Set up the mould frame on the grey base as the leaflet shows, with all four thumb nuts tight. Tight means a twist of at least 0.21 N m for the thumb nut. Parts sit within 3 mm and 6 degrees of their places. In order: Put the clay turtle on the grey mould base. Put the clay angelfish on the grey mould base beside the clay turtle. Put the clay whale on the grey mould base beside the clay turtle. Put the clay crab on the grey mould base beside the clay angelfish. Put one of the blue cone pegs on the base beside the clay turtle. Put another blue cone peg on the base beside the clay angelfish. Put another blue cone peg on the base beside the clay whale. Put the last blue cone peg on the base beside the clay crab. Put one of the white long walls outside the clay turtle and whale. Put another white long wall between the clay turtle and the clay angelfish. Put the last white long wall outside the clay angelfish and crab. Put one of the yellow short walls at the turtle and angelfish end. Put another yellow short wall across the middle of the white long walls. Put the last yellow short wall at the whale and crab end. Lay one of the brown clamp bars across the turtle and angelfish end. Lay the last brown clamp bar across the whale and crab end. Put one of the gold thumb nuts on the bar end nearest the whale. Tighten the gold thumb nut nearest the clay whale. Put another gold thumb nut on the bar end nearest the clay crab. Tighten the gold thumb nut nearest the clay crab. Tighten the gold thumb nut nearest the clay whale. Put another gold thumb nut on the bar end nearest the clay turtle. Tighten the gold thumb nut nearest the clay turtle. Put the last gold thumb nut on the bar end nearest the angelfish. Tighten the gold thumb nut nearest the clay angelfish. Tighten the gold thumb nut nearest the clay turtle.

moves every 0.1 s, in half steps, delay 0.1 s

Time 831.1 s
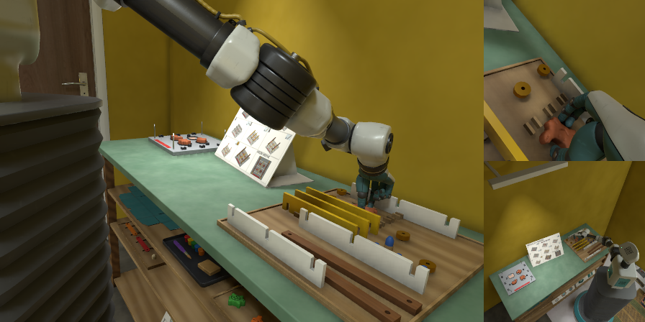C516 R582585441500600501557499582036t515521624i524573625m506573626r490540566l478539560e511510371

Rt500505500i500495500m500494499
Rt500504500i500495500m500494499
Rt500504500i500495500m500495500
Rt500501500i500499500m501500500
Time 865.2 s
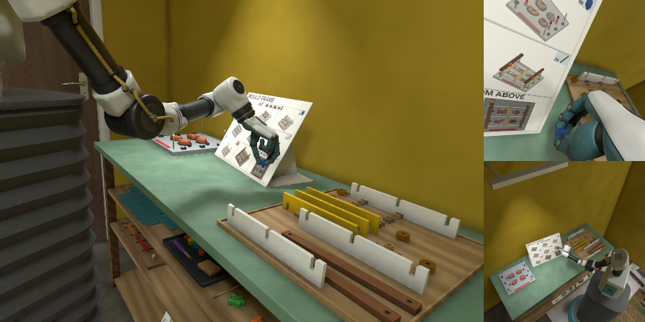C516 R518568484500600499600500492007t515536624i523558625m506558625r490542556l478542551e444530423

R498502498502500500500
hold
hold
Rt500513495r499501500
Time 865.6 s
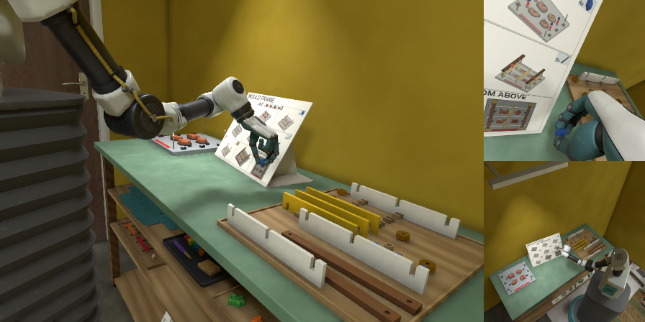C516 R518568484500600500600500492007t515536624i523558625m506558625r490542556l478542551e444530422

hold
R500504498
hold
R500504498
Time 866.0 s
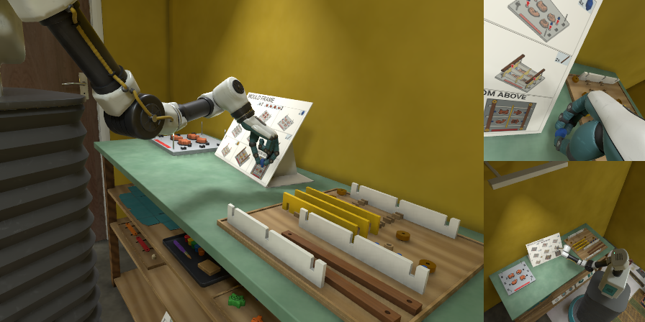C516 R518568484500600500600500492007t514535624i523557625m506558625r489543556l478542551e444530422

hold
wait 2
B502501503
B508506514
B517512529
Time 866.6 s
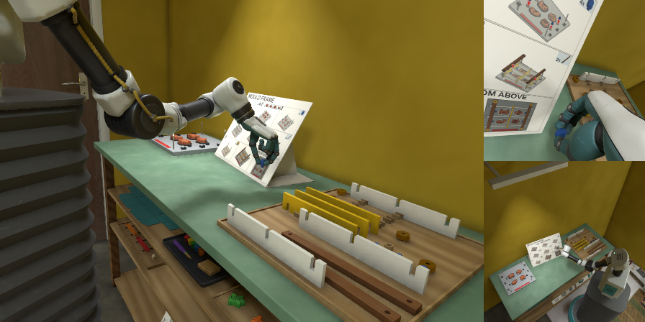C516 R517569486500600501600500494007t514535624i523557625m506558625r489543556l478542551e444530424

B526519544
B533525557
B538530567
B541532574
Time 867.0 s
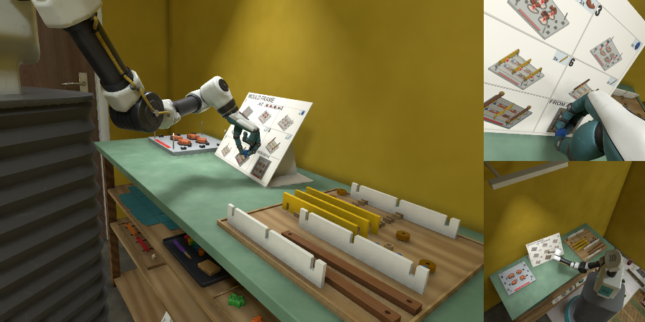C516 R496569528500600500599500511007t514535624i523557625m506558625r489543556l478542551e436530450

B542534577
B542533575
B539531570
B534527562
